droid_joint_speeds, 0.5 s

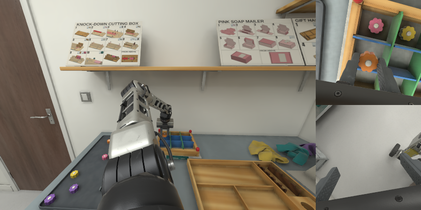R joints 145 53 -123 120 -51 115 -169, 273 -289 341, -32 -34 -88, -73 68 0, 110. L joints 15 109 -60 70 -60 51 37, 219 730 108, 3 17 -99, 97 -24 -1, 32. Torso joints 480. Base. Head 80 18. Camera 57 92 538, 17 94 -31, 98 -17 0

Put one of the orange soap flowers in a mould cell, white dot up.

[0.00, 0.00, 0.00, 0.00, 0.00, 0.00, 0.00, 0.00, -0.02, -0.04, 0.03, -0.03, -0.03, 0.00, 0.02, 0.74, 0.000, 0.000, 0.000, 0.000, 0.00, 0.00]
